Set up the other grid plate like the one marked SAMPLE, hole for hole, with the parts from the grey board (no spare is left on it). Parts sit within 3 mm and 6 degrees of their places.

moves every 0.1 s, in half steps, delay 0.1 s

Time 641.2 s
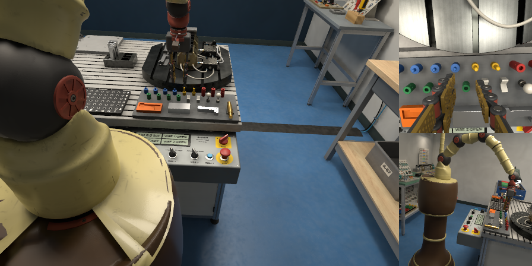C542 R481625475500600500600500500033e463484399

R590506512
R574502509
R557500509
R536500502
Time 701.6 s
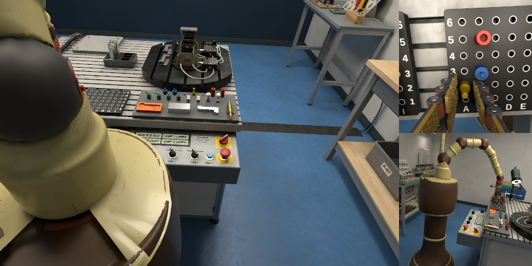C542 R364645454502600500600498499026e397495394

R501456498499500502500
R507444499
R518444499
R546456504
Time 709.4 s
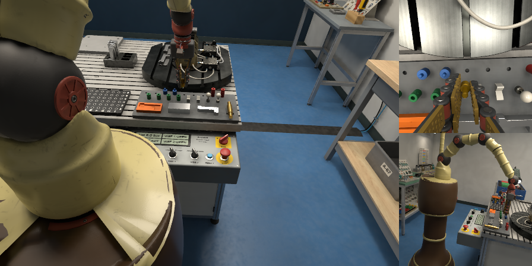C542 R480631475502600500600498500013e462488401

R387496470
R387496470
R388496473499502502500
R388496473
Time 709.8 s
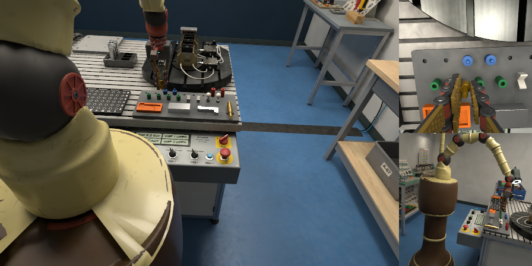C542 R457631469502600500600498500013e450483399

R388500473
R390498472
R392496472
R392494472
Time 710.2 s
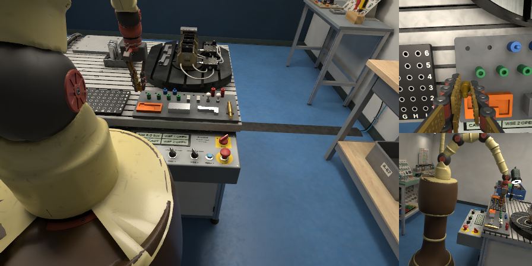C542 R435632464502600500600498499013e437481396

R390496472
R390496473
R392496474
R393498475
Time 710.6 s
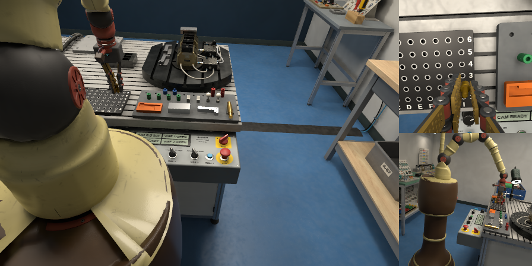C542 R413631459502600500600498499013e425480394

R399502477
R421514482
R447526487
R475536492
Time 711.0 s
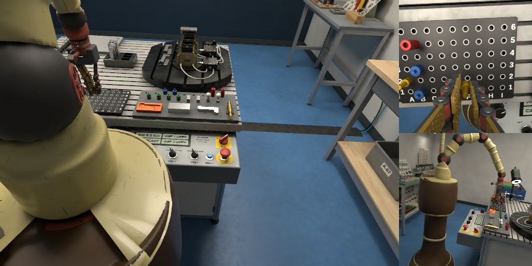C542 R392632454503600500600497499013e414482392

R493538497
R501530498
R503520497
R503506499
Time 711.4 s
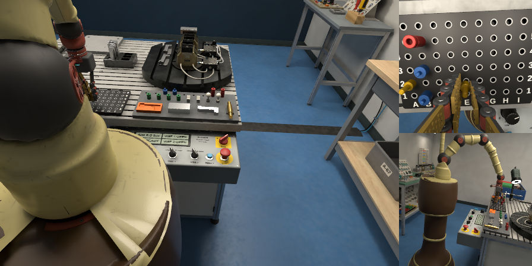C542 R389640453502600499600498499013e411487394

hold
hold
hold
hold
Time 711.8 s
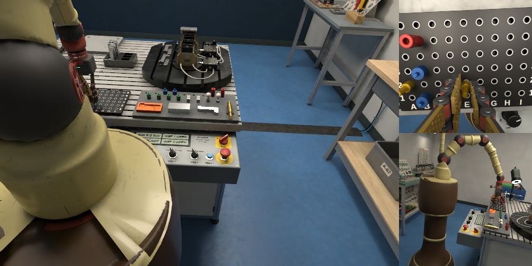C542 R389642453502600500600498499013e411488394

hold
hold
R505496498
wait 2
R503496499
hold
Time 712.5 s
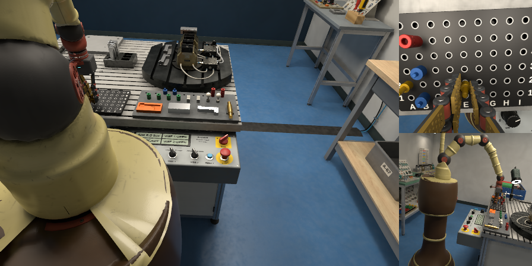C542 R389642454502600500600498499013e411488395

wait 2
R503498499
hold
R503500499
R503502499
R501504498
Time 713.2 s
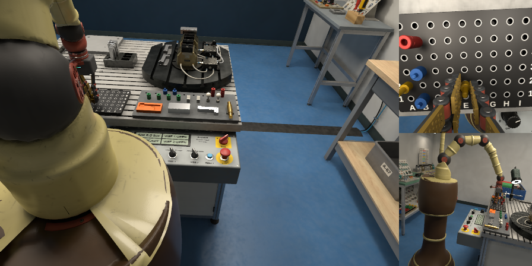C542 R389642454502600500600498499013e411488395

R501502498
R502502501
R502504501
R502502501
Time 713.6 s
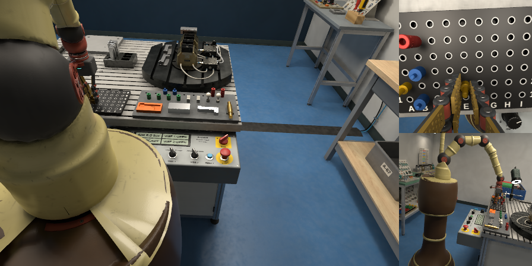C542 R389643454502600499600498499013e411489395

R502500501
R502500501
R502502501
R502502501
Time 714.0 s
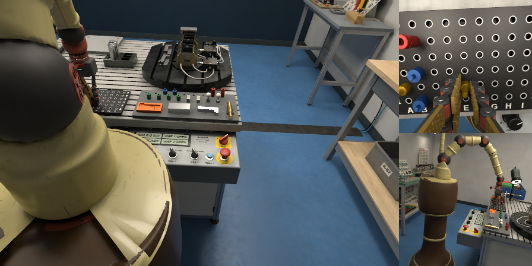C542 R389644454502600499600498499013e411490396

R502500501
hold
hold
R503496499500500500500
hold
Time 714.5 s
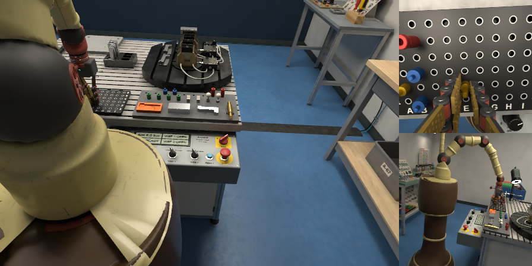C542 R389644454502600499600498499013e410490396

hold
hold
R503496497
hold
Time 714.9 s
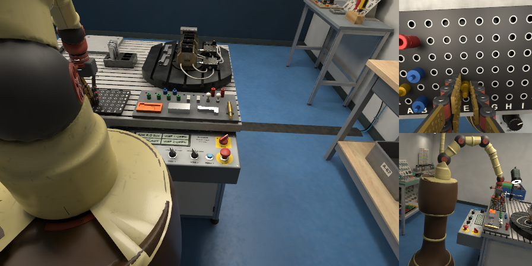C542 R389644454502600499600498499013e411490396

hold
hold
R501496498500500500516
hold
hold
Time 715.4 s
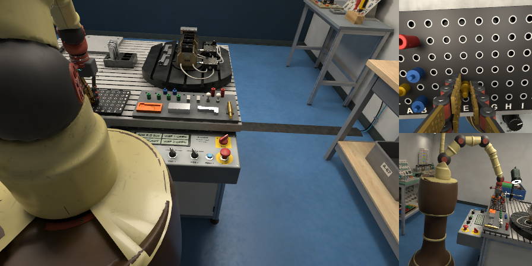C542 R389644454502600499600498499013e411490396

hold
hold
hold
hold
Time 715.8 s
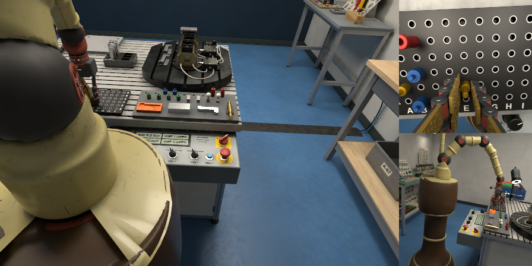C542 R389644454502600499600498499021e410490396

hold
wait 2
R503492499
R502486501502500501500
R502472501
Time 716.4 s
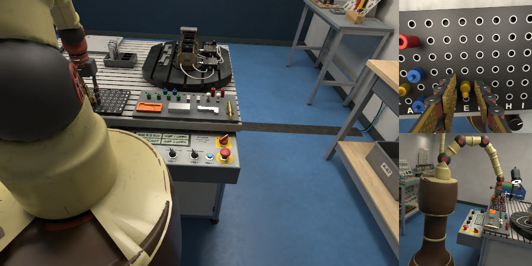C542 R389644454502600499600498499030e411490396

R502458501
R508446501
R521444502
R549458512
